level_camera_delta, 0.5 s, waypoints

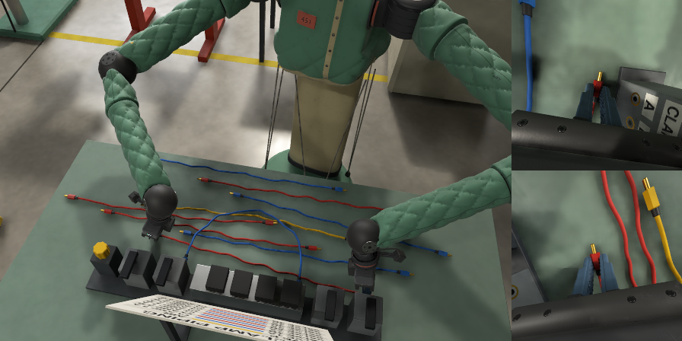R -299 1117 616, -25 97 8, 30 0 95, 12. L 306 1112 429, 18 92 -34, -29 -28 -92, 12. Base. Camera 1991, 0 79 61, 100 0 0

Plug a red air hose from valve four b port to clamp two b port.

R500501500500500500489 L504498524527498493488 B500500500
